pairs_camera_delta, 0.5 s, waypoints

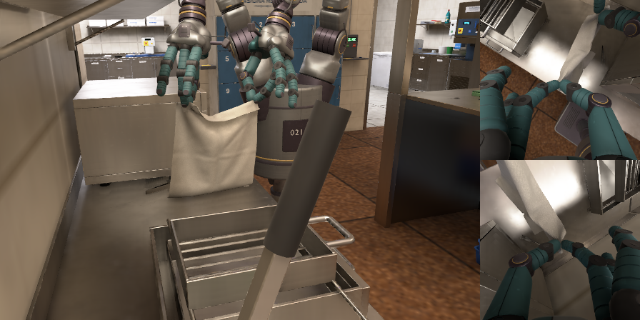R -162 -187 1174, -6 100 -6, -13 -7 -99, 0, tips 0 -13 233, 37 125 232, 0 14 236, -37 125 232. L 49 -209 1237, -30 94 -14, -73 -14 67, 0, tips 0 12 232, 37 -124 232, 0 -12 235, -37 -124 232. Camera 525, -1 -95 -32

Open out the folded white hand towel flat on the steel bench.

R: position x=-20 y=-91 z=+42 rotation rx=+0.2 ry=-13.6 rz=+4.3 thumb thumb_x=+0 thumb_y=+21 thumb_z=-10 index index_x=+0 index_y=+0 index_z=+0 middle middle_x=+0 middle_y=-32 middle_z=-16 ring ring_x=+0 ring_y=+0 ring_z=+0 | L: position x=-18 y=-89 z=+40 rotation rx=-0.3 ry=+3.2 rz=+4.5 thumb thumb_x=+0 thumb_y=-19 thumb_z=-9 index index_x=+0 index_y=+0 index_z=+0 middle middle_x=+0 middle_y=+30 middle_z=-15 ring ring_x=+0 ring_y=+0 ring_z=+0
